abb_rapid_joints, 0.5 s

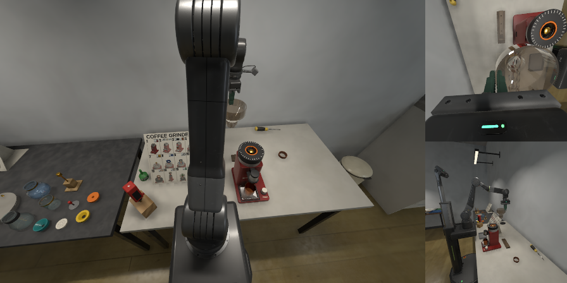R joints 10 29 72 0 79 80, 555 -152 413, 0 0 -100, -100 0 0, 4. Torso joints 535. Base. Camera -88 -7 817, 69 -6 -73, -8 -100 0
MoveAbsJ [9.9,29.3,71.7,0.2,78.8,80.1], vmax, fine, tool0;
g_MoveTo 3.5;
Set_torso [534.7];
Set_base [0.0,0.0,0.0];

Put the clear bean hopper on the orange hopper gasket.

MoveAbsJ [19.0,22.8,80.7,0.0,76.6,71.1], vmax, fine, tool0;
g_MoveTo 0.0;
Set_base [-0.1,-0.1,0.0];
